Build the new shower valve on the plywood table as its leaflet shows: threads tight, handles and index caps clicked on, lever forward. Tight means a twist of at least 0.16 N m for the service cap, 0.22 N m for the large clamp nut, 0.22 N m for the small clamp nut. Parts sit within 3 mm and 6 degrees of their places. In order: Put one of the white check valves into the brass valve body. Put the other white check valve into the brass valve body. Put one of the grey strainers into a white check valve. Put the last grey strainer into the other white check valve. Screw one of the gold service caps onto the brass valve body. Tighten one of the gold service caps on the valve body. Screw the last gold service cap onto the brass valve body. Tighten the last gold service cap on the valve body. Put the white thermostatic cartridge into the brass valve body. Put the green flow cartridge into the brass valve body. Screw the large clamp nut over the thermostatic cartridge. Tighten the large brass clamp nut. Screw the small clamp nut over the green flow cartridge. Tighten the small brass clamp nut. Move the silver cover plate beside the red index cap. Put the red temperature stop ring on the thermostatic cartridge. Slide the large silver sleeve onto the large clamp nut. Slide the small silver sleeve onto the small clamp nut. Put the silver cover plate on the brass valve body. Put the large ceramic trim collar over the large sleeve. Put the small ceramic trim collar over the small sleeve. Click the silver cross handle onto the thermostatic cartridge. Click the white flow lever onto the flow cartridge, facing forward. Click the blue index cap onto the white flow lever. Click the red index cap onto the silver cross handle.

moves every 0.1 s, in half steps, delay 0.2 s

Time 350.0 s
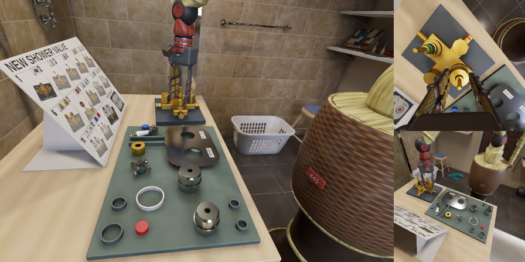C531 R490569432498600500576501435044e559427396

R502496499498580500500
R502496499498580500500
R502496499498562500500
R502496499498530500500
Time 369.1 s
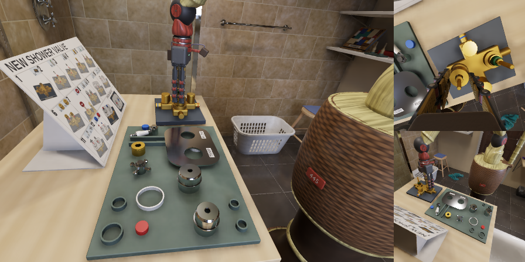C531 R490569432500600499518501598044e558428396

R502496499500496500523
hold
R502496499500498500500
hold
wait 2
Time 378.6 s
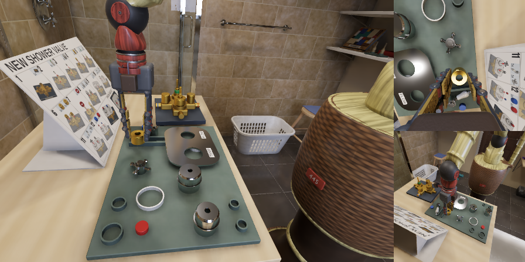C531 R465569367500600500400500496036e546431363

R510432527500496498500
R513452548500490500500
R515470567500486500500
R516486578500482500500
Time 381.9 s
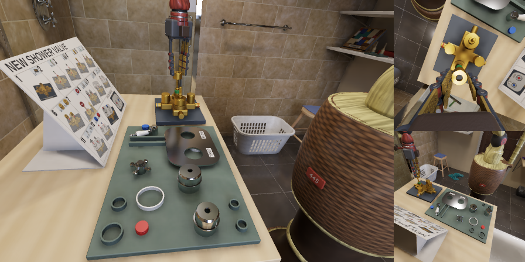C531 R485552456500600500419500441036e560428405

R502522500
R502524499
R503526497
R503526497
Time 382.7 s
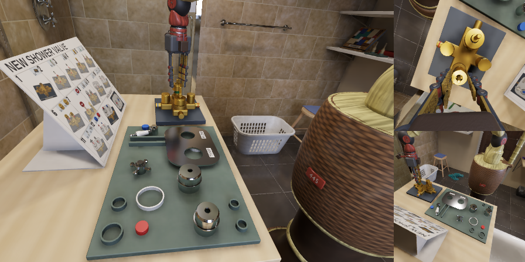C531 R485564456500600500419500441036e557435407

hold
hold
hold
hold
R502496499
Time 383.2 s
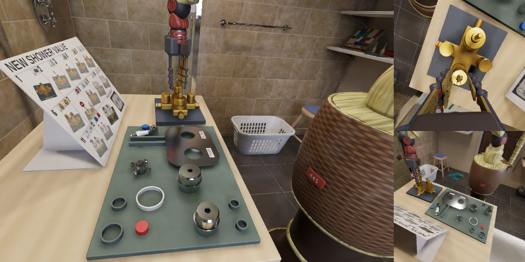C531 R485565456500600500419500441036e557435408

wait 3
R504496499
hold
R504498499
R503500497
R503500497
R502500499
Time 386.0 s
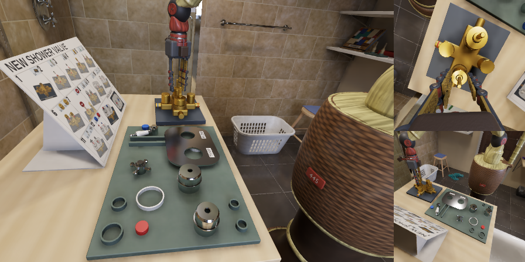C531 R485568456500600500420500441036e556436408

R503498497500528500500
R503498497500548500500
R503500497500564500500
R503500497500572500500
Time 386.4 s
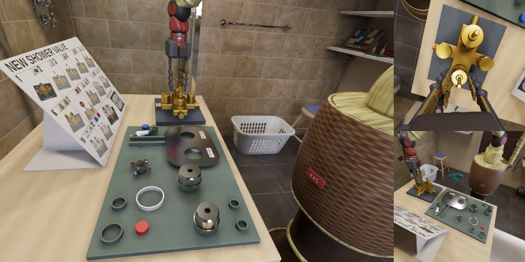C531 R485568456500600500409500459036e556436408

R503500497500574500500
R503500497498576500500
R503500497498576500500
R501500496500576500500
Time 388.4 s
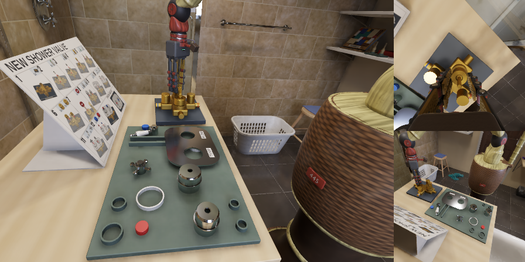C531 R485568456501600499565500576036e556437408

R500498500500574500500
R500498500500576500500
R500498500500576500500
R500498500502576500500
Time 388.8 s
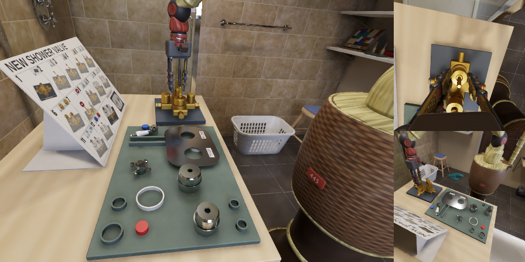C531 R485568455500600499595500530036e556437408

R500498500502576500500
R502498500502574500500
R502498500500574500500
R502498500500576500500
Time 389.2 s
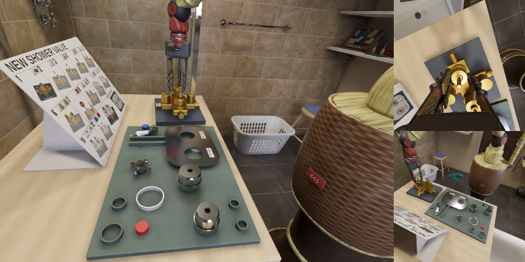C531 R485568455500600499597500474036e556437408

R502500500500576500500
R502498500500574500500
R502498500500574500500
R502498499500576500500
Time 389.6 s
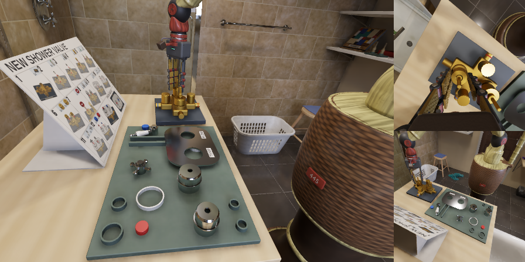C531 R485568456500600499568500427036e556437408

R502500499500576500500
R502498499500574498500
R502498499500574498500
R502500499500562500500
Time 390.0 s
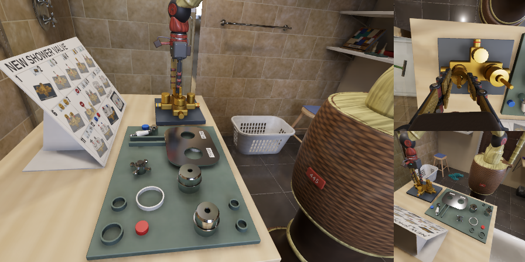C531 R485568456500600500512500401036e556437408

R504500499500546500500
R504500499500528500500
hold
hold
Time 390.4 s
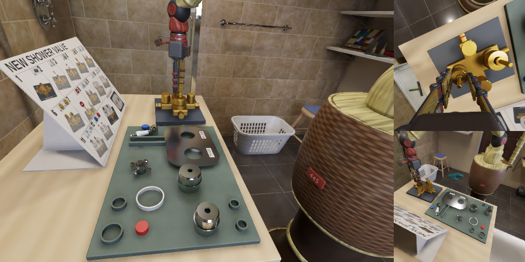C531 R485568456500600500477500403036e556437408

R502500499500500500490
hold
hold
hold
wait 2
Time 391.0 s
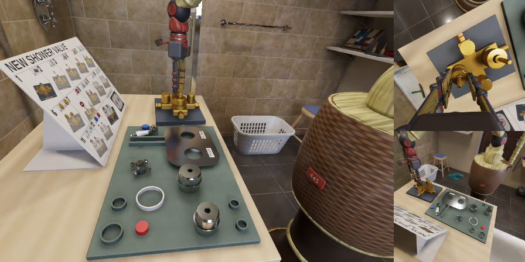C531 R485568456500600500475500403036e556437408

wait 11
R502496499500500500519
hold
hold
hold
hold
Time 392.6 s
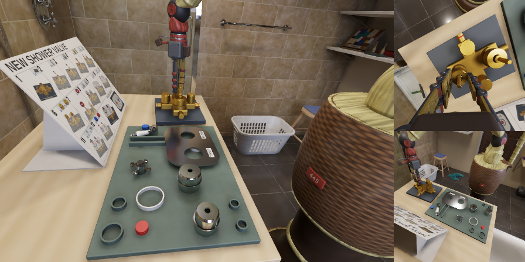C531 R485568456500600500475500403036e556437408

hold
hold
hold
hold
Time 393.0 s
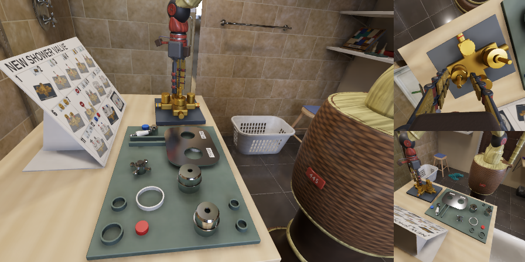C531 R485568456500600500475500403055e556437408

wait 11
R502496499500490500500
R502496499500466500500
R502496499500446500500
R502496499500440502500
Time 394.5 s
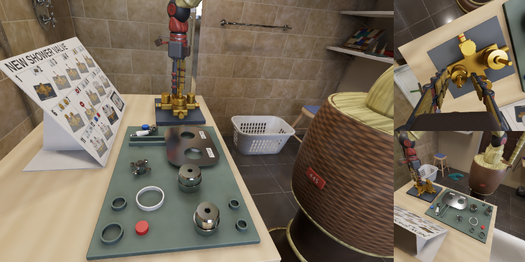C531 R485568456500600500486500401055e556437408

R502496499500438502500
R502496499500438500500
R502496499500438500500
R502496499500438500500
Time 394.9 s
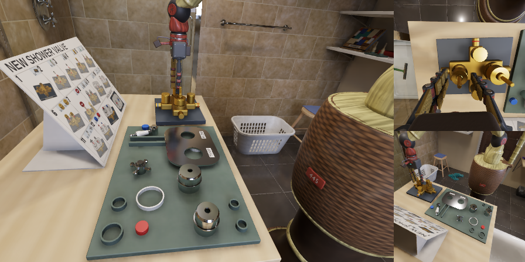C531 R485568456500600499532499405055e556437408

R504496499500440500500
R504496499500440500500
R502496499500438502500
R502496499500438502500
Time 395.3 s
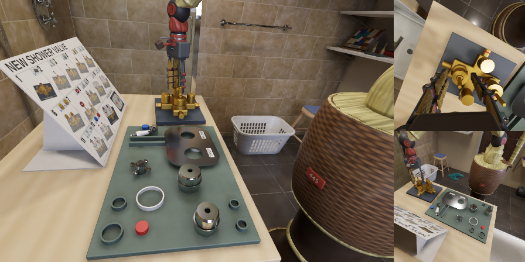C531 R485568456501600499567499426055e556437408

R502496499502438500500
R502496499502438500500
R503496497500440500500
R502496499500440500500
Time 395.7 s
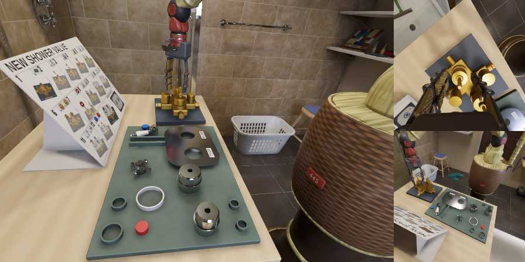C531 R485568456500600500593500464055e556437408

R502496499500438500500
R500494498500438500500
R500496498500438500500
R502496499500438500500
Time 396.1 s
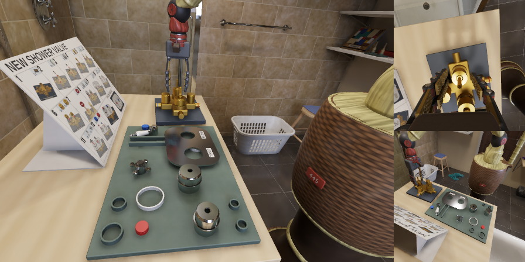C531 R485568456500600500600500509055e556437408

R504496499500440500500
R504496499500440500500
R502496499500438500500
R502496499500438502500
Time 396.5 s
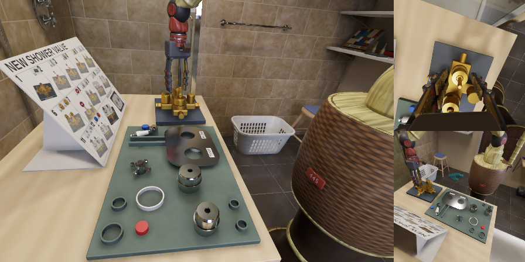C531 R485568456500600500582500558055e556437408

R502496499500438502500
R502496499500438500500
R500496498500438500500
R500496498500448500500
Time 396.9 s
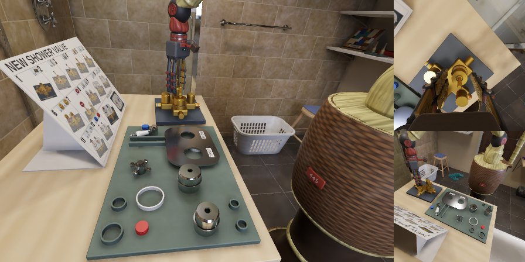C531 R485568456500600500547500588055e556437408

R502496499500472500500
hold
hold
hold
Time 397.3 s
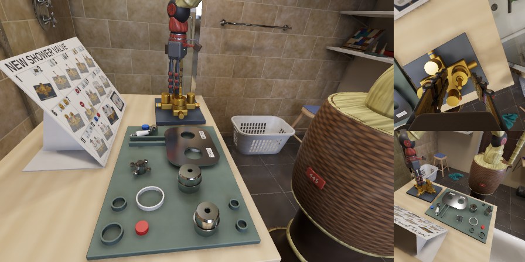C531 R485568456500600499524500597055e556437408

R504496499
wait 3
R502496499500500500460
R502496499500500500460
R502496499502500500460
hold
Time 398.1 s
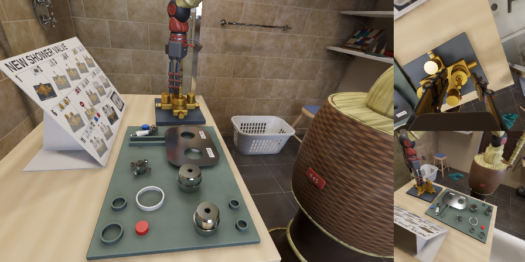C531 R485568456500600499524501597055e556437408

hold
R502496499500500500460
R502496499500500500460
R502496499500500500490
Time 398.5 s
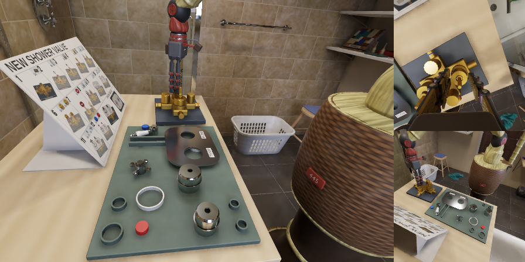C531 R485568456500600500524500597039e556437408

R502496499500500502490
R502496499500500502490
hold
hold
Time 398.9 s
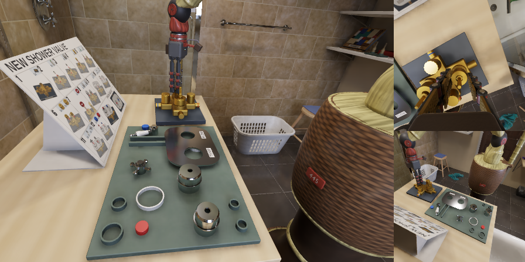C531 R485568456500600500524500597036e556437408

hold
hold
hold
hold
hold
hold
R500496498500500500500
hold
hold
R502496499
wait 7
R502496499500506500500
R502496499500518500500
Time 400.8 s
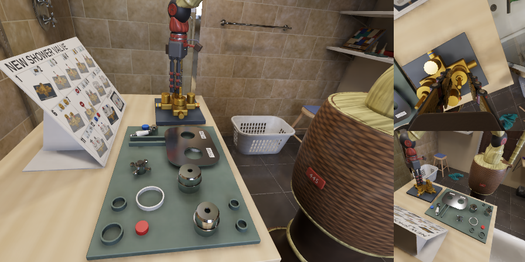C531 R485568456500600500524500597036e556436408

R502496499500526500500
R502496499500530500500
R502496499500530500500
R502496499500532500500
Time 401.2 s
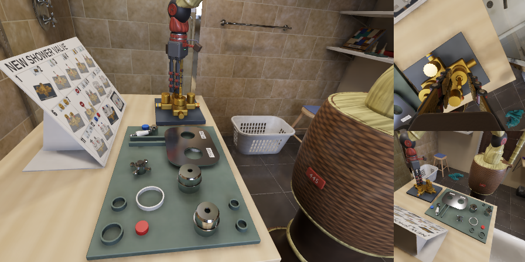C531 R485568456500600500538500593036e556437408

R502496499500532500500
R502496499500530500500
R502496499500530500500
R502496499500532500500
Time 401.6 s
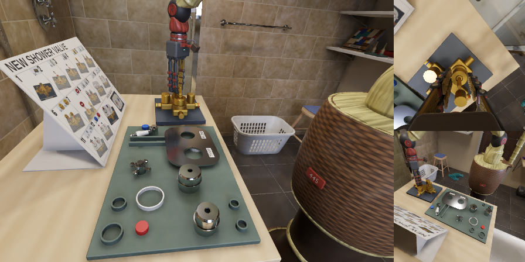C531 R485568456500600500558500581036e556437408

R502496499500532500500
R500496498500530500500
R500496498500530500500
R502496499500530500500
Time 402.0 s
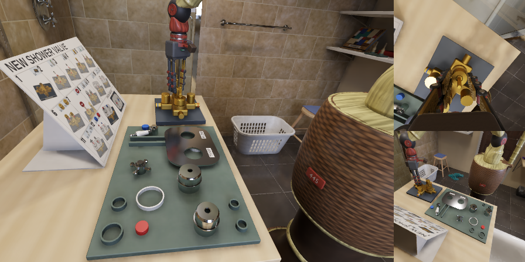C531 R485568456500600500576500565036e556437408

R503496497500530500500
R503496497500532500500
R503496497500532500500
R502496499500530500500
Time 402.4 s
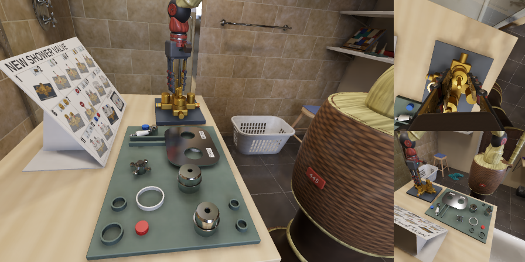C531 R485568456500600500588500547036e556437408

R502496499500526500500
hold
hold
R502496499500502500500
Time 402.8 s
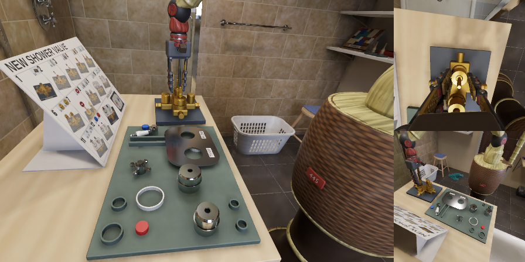C531 R485568456500600500596500529036e556437408

R502496499500524500500
R502496499500550500500
R502496499500564500500
R502496499500568500500
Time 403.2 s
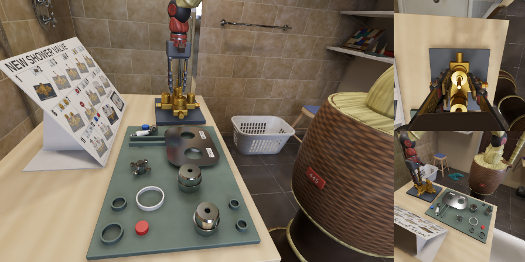C531 R485568456500600500599500515036e556437408

R502496499500568500500
R502496499500568500500
R502496499500568500500
R502496499500568500500
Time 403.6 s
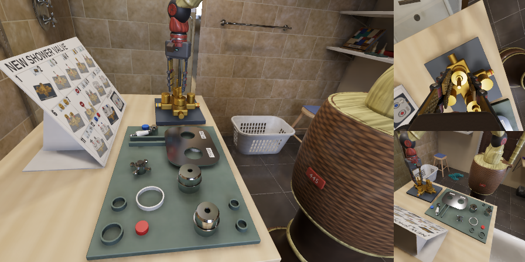C531 R485568456500600500596500471036e556437408

R502496499500568500500
R502496499500568500500
R502496499500568500500
R502496499500568500500
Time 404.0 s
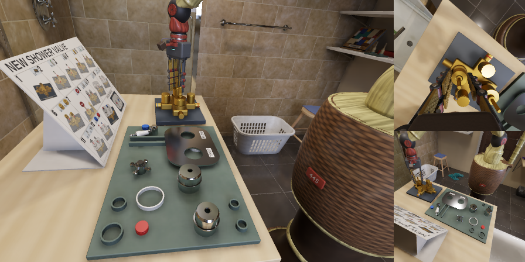C531 R485568456500600500570500428036e556437408

R502496499500568500500
R502496499500568500500
R502496499500566500500
R502496499500546500500
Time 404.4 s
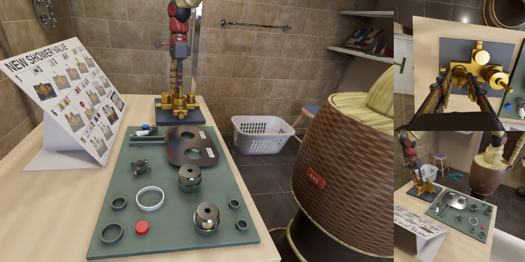C531 R485568456500600500525500403036e556437408

hold
hold
R502496499500500500519
hold
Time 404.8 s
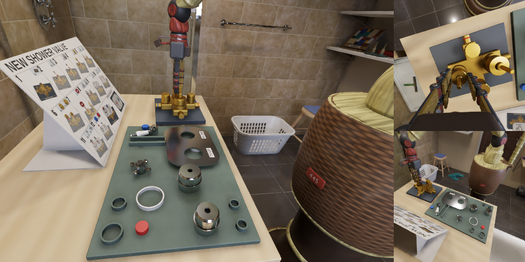C531 R485568456500600500492500400036e556437408

hold
hold
hold
hold
hold
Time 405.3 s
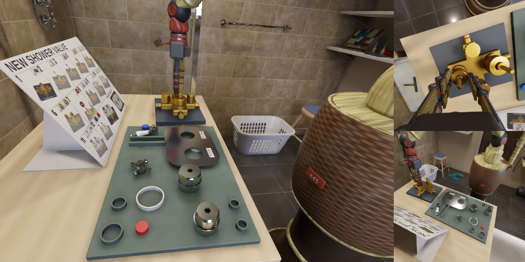C531 R485568456500600500492500400047e556437408

hold
hold
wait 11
R502496499500490500500
R502496499500466500500
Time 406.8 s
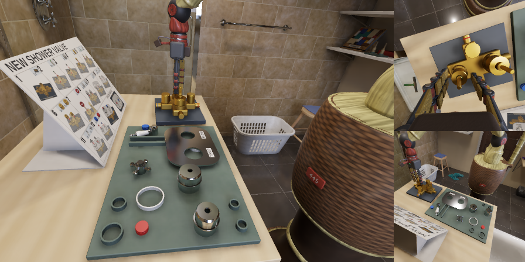C531 R485568456500600500493500400055e556437408

R502496499500446500500
R502496499500440502500
R502496499500438502500
R502496499500438500500
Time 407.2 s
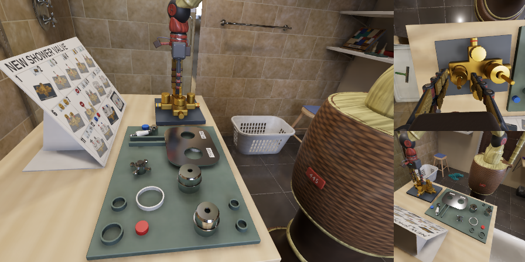C531 R485568456500600500526500404055e556437408

R502496499500438500500
R502496499500440500500
R502496499500440500500
R502496499500438500500
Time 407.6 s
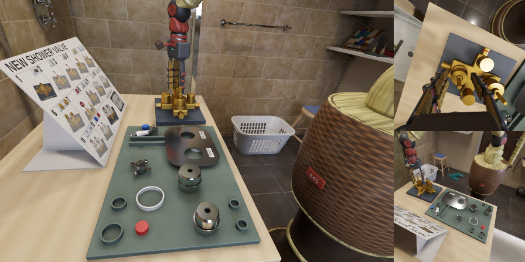C531 R485568456500600499567499426055e556437408

R502496499500438502500
R504496499500438502500
R504494499502438500500
R502496499502438500500
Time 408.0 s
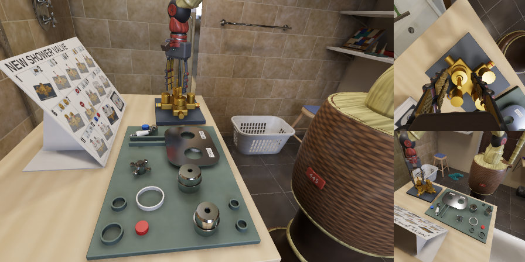C531 R485568456500600499591500458055e556437408

R500496498500440500500
R502496499500440500500
R502496499500438500500
R502496499500438500500
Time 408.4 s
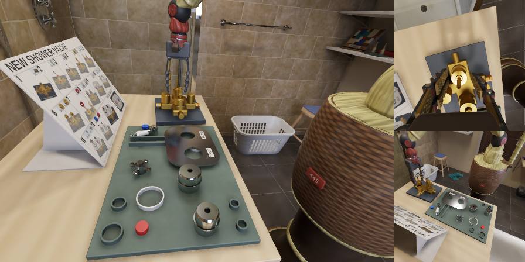C531 R485568456500600500600500503055e556437408

R502496499500438500500
R502496499500438500500
R503496497500440500500
R502496499500440500500
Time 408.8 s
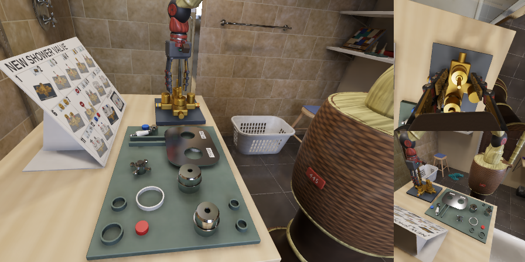C531 R485568456500600500585500553055e556437408

R502496499500438502500
R502496499500438502500
R502496499500438500500
R502496499500438500500
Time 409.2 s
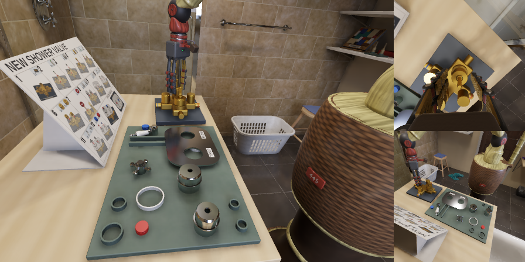C531 R485568456500600499557501582055e556437408

R502496499500440500500
R502496500500450500500
R502496500500472500500
R502496499
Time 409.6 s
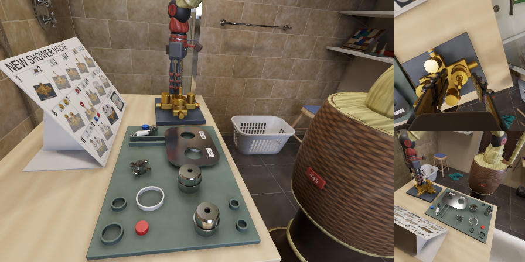C531 R485568456500600499515501599055e556437408

hold
hold
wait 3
R502496499502500500460
R502496499502500500460
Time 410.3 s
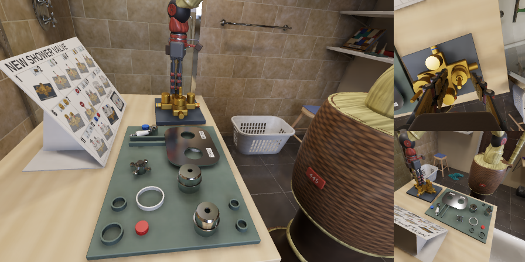C531 R485568456500600499508501600055e556437408

R502496499500500500460
R502496499
hold
R502496499500500502460
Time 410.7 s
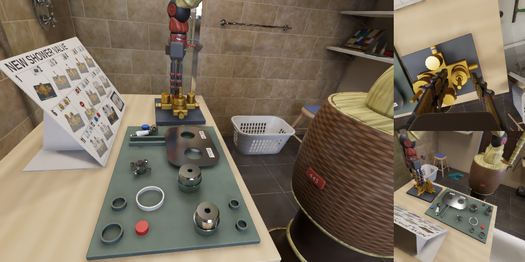C531 R485568456501600500508500600053e556437408

R502494499500500502460
R502494499500500500460
hold
hold
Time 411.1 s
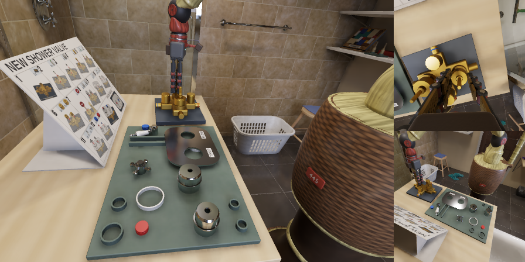C531 R485568456500600499508501600037e556437408

hold
hold
hold
hold
